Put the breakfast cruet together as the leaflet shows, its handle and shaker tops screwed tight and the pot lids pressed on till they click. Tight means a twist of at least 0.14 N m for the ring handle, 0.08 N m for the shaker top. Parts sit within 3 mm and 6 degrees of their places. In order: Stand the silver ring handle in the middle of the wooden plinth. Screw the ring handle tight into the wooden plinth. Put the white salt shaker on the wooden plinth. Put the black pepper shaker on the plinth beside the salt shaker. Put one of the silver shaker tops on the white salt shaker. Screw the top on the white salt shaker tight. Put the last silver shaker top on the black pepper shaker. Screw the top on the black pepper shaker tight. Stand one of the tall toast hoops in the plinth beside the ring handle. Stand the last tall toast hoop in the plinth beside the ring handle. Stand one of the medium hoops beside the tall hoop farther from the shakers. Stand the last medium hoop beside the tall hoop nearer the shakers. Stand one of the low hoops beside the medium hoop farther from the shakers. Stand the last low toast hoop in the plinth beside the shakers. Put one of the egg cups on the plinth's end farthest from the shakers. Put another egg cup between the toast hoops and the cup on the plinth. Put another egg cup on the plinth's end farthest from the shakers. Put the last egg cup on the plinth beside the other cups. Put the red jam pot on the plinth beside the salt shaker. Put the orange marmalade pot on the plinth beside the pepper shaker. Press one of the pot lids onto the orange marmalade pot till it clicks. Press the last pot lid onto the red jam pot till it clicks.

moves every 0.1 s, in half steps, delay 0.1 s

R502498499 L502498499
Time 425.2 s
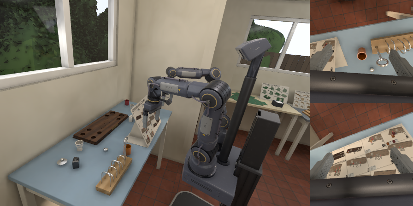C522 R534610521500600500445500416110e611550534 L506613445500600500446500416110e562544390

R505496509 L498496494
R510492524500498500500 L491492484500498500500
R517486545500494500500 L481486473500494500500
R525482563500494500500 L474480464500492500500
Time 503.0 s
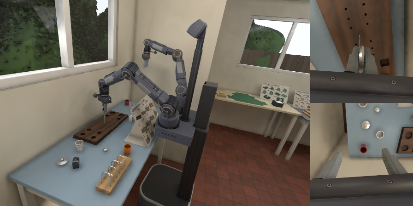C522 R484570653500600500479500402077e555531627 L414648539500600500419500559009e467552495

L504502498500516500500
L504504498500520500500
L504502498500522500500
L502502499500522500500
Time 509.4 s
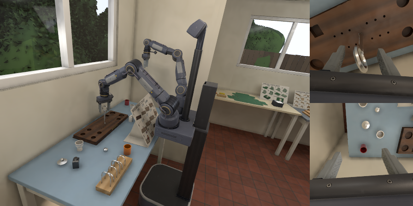C522 R484570653500600500479500402077e555531627 L414648539500600500438500422062e472548505

L502498499500392500500
L502496499500392500500
L502498499500392500500
L502498499500392500500
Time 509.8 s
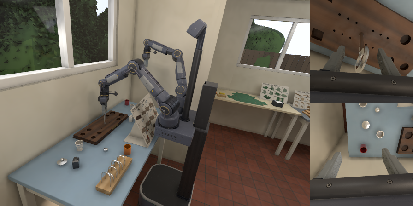C522 R484570653500600500479500402077e555531627 L414648539500600500515500401062e474547512

L501498497500394500500
L501498497500392500500
L503498497500392500500
L504498498500394500500
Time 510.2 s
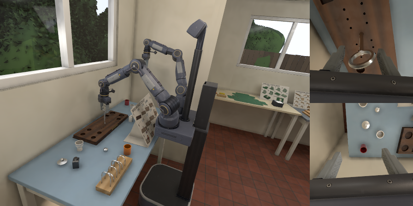C522 R484570653500600500479500402077e555531627 L414648539500600500583500444062e477547519

L501498497501394502500
L501498497501392502500
L501498497500392500500
L502498499500394500500
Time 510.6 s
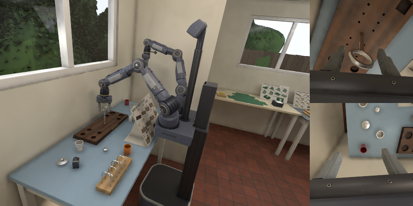C522 R484570653500600500479500402077e555531627 L414648538500600500597500522062e480548525

L502500499500396500500
L504500498500412500500
L502498499500434500500
L501498497500450500500
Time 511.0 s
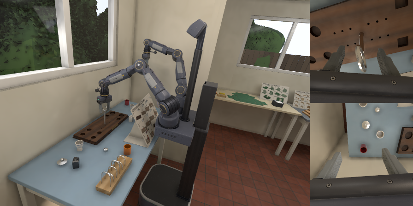C522 R484570653500600500479500402077e555531627 L414648539500600500556500583062e482550532

L501500497500466500500
L502500499500482500500
L502498499
hold
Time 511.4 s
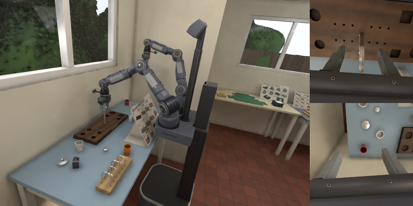C522 R484570653500600500479500402077e555531627 L414648539500600500531500595062e483552534

L501498497500502500460
L501500497500502500460
L501500497500500500460
hold
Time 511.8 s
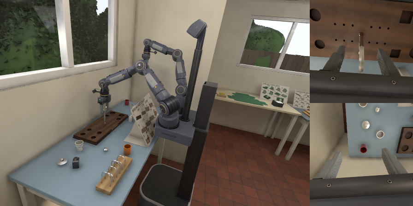C522 R484570653500600500479500402077e555531627 L414648539500600500531500595062e483552534

L502498499500500500460
L502498499500500500460
L501498497501500502470
hold
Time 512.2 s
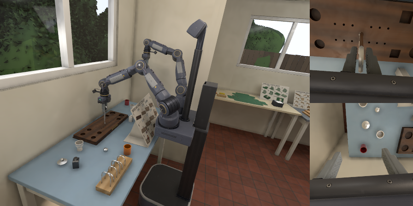C522 R484570653500600500479500402077e555531627 L414648539500600499531500595010e483552535

L502498499500500500500
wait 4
L502498499500502500500
L502500499500510500500
L502502499500522500500
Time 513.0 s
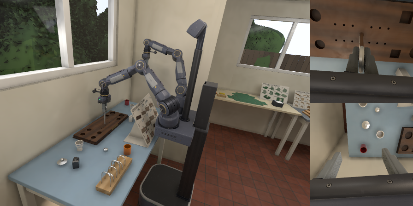C522 R484570653500600500479500402077e555531627 L414648539500600500532500595009e483551534

L502502499500526500500
L502504499500528500500
L502502499500528500500
L502502499500528500500
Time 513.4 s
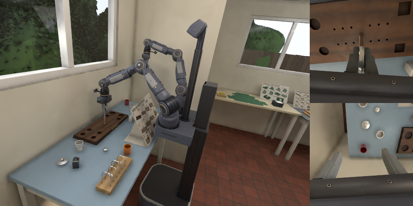C522 R484570653500600500479500402077e555531627 L414648539500600500550500586009e482551533

L502502499500528500500
L501502497500528500500
L501504497500528500500
L502502499500526500500
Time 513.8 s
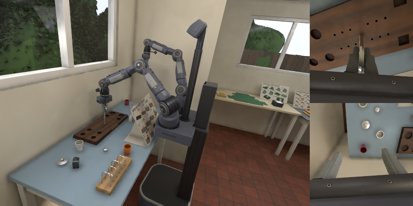C522 R484570653500600500479500402077e555531627 L414648539500600500567500574009e482550531

L502502499500526500500
L502502499500528500500
L502502499500528500500
L501502497500528500500
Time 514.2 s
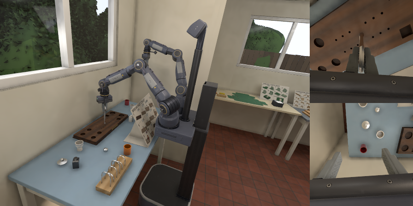C522 R484570653500600500479500402077e555531627 L414648539500600500581500559009e481549529

L501502497500528500500
L502502499500528500500
L502502499500528500500
L501502497500528500500
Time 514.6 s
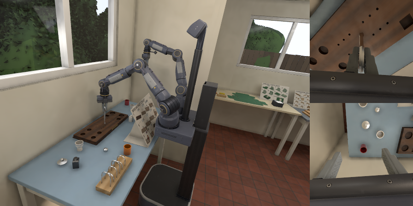C522 R484570653500600500479500402077e555531627 L414648539500600500591500541009e480549527

L501502497500528500500
L501502497500528500500
L501502497500528500500
L502504499500528500500
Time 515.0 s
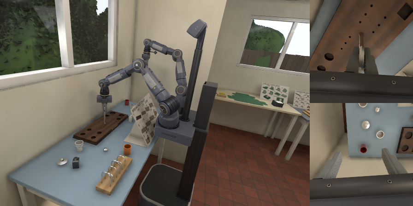C522 R484570653500600500479500402077e555531627 L414648539500600500598500521009e480548525

L502502499500528500500
L501502497500528500500
L501502497500528500500
L501502497500528500500
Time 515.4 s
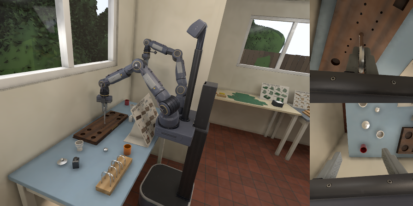C522 R484570653500600500479500402077e555531627 L414648539500600500600500500009e479548524

L501502497500528500500
L501502497500528500500
L501504497500528500500
L502502499500528500500
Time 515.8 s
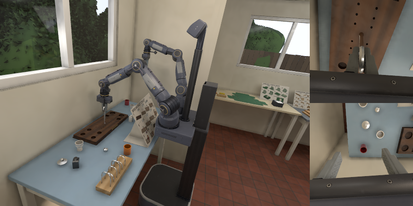C522 R484570653500600500479500402077e555531627 L414648539500600500598500479009e478547522

L501502497500528500500
L501502497500528500500
L501504497500528500500
L501502497500528500500
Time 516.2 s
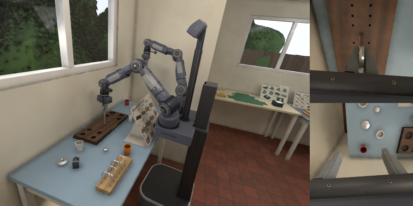C522 R484570653500600500479500402077e555531627 L414648539500600500591500459009e478547520

L501502497500528500500
L501502497500526500500
L502502499500528500500
L501502497500528500500
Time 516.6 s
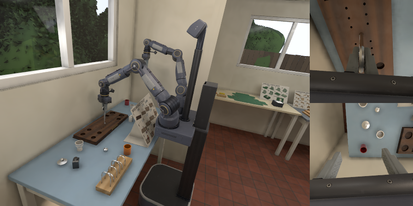C522 R484570653500600500479500402077e555531627 L414648539500600500581500441009e477547518

L501502497502528499500
L502504499500528500500
L502502499500528500500
L501502497500528500500
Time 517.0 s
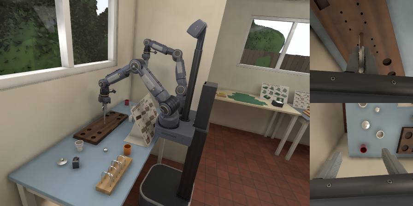C522 R484570653500600500479500402077e555531627 L414648539500600500567500425009e476547516

L501502497500528500500
L501504497500528500500
L502502499500528500500
L502502499500528500500
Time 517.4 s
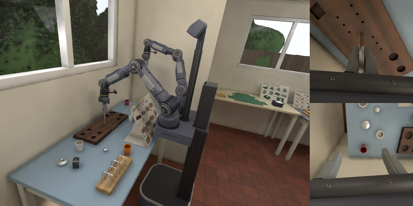C522 R484570653500600500479500402077e555531627 L414648539500600500550500413009e475547514

L502502499502528499500
L502502499502526499500
L502502499500516500500
L502502499500506500500
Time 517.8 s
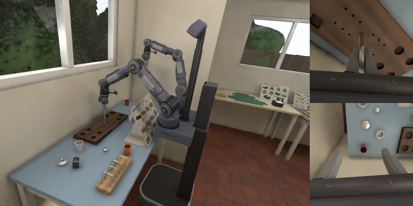C522 R484570653500600500479500402077e555531627 L414648539500600500532500405009e475547513

hold
hold
L502502499500506500500
L502502499500516500500
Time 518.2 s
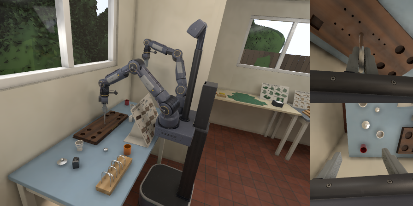C522 R484570653500600500479500402077e555531627 L414648539500600500530500405009e475547512

L502504499500524500500
L502502499500526500500
L502502499500528500500
L502502499500528500500
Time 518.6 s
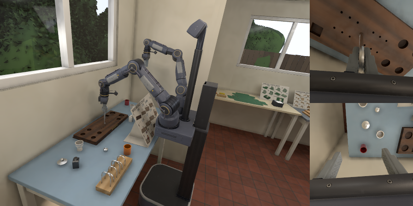C522 R484570653500600500479500402077e555531627 L414648539500600500513500401009e474547511

L502504499500528500500
L502502499500528500500
L502502499500528500500
L502502499500528500500
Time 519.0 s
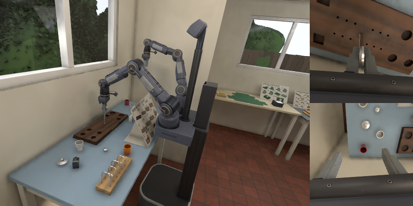C522 R484570653500600500479500402077e555531627 L414648539500600500492500400009e473547509

L502502499500528500500
L502502499500528500500
L502502499500528500500
L502502499500528500500
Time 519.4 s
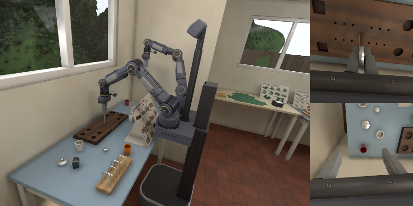C522 R484570653500600500479500402077e555531627 L414648539500600500471500404009e473547508

L502502499500528500500
L502502499500528500500
L502502499500528500500
L502502499500528500500
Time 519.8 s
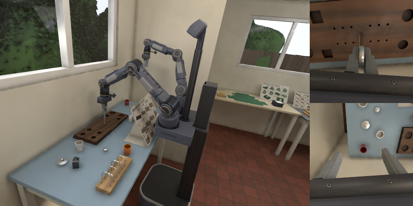C522 R484570653500600500479500402077e555531627 L414648539500600500452500412009e472548506

L502502499500524500500
L502502499500516500500
L502498499500496500500
hold
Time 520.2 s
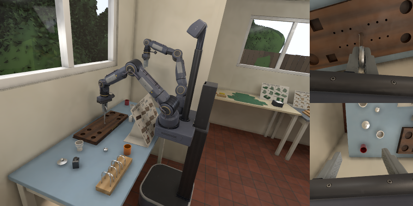C522 R484570653500600500479500402077e555531627 L414648539500600500441500419009e472548505

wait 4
L502498499500502500500
hold
L502498499500504500500
hold
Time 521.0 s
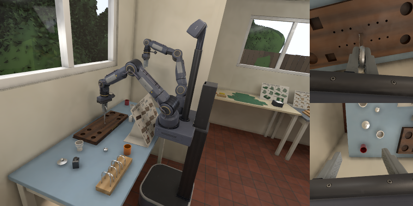C522 R484570653500600500479500402077e555531627 L414648539500600500443500418009e472548505

L500498500500504500500
L500498500501504502500
L501498497501504502500
hold
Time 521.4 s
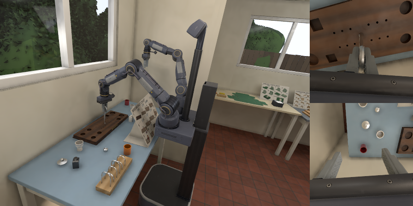C522 R484570653500600500479500402077e555531627 L414648539500600500441500419009e472548505

L501498497500504500500
hold
hold
hold
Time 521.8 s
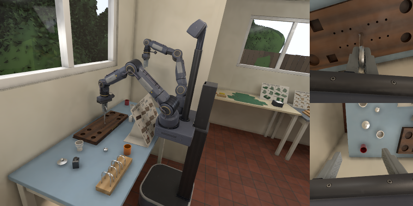C522 R484570653500600500479500402077e555531627 L414648539500600500439500420009e472548505

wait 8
L502498499500502500500
L500498500500504500500
L502498499
L501498497500504500500
L501498497500504500500
L501498497500504500500
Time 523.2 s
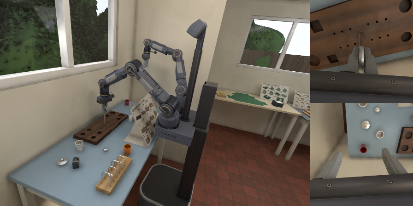C522 R484570653500600500479500402077e555531627 L414648539500600500438500422009e471548504

hold
hold
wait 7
L501498497500504500500
L501498497500506500500
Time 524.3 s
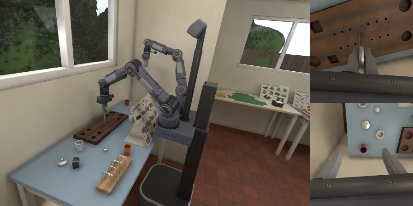C522 R484570653500600500479500402077e555531627 L414648539500600500437500422009e471548504

L501498497500506500500
L501498497500506500500
L502498499500506500500
L502498499500506500500
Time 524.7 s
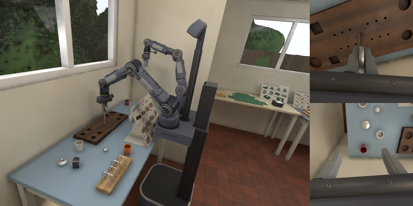C522 R484570653500600500479500402077e555531627 L414648539500600500434500425009e471548504

L502498499500506500500
L502498499500506500500
L502498499500506500500
L502498499500506500500
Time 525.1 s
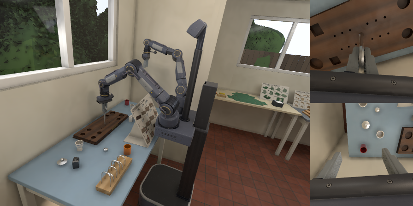C522 R484570653500600500479500402077e555531627 L414648539500600500432500427009e471548504

hold
L502498499500504500500
hold
hold
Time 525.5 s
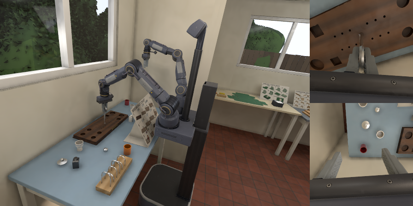C522 R484570653500600500479500402077e555531627 L414648539500600500430500429009e471548504

L502498499500504500500
hold
hold
hold
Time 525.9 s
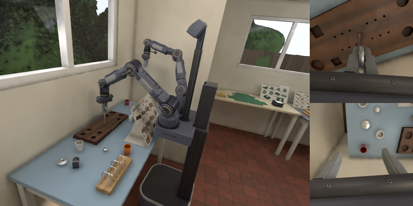C522 R484570653500600500479500402077e555531627 L414648539500600500429500429009e471548504

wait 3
L502496499
hold
hold
L502496499500494500500
L502496499500484500500
L502496499501474502500
L502496499501466502500
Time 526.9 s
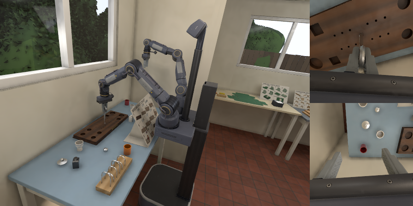C522 R484570653500600500479500402077e556531627 L414648539500600500435500424009e471548504

L502496499500456500500
L502496499500444500500
L502496499500426500500
L502496499500408500500
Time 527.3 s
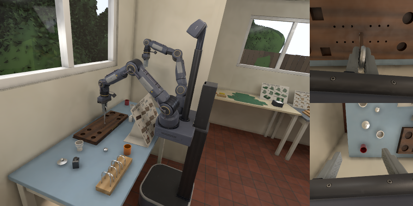C522 R484570653500600500479500402077e556531627 L414648539500600500467500406009e472547506

L504498498500402500500
L504498500500400500500
L504498500500400500500
L504498500500402500500
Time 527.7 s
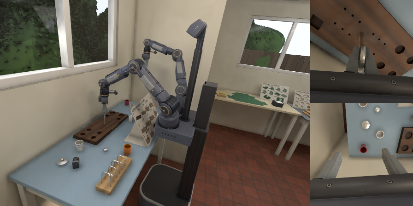C522 R484570653500600500479500402077e556531627 L414648539500600500539500408009e475546512

L504498500500402500500
L504496500500402500500
L504496500500402500500
L504496500500400500500
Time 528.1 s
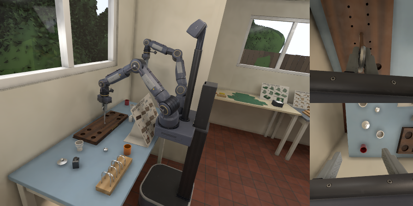C522 R483570653500600500479500402077e556531627 L414648539500600500591500460009e477547518

L503496501500402500500
L503496501500402500500
L502496499500400500500
L502496499500402500500
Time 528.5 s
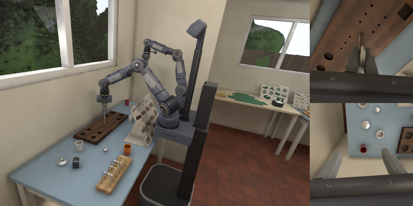C522 R484570653500600500479500402077e556531627 L414648539500600500595500532009e480548525

L503496501500400500500
L503496501500406500500
L503496501500422500500
L503496501500446500500
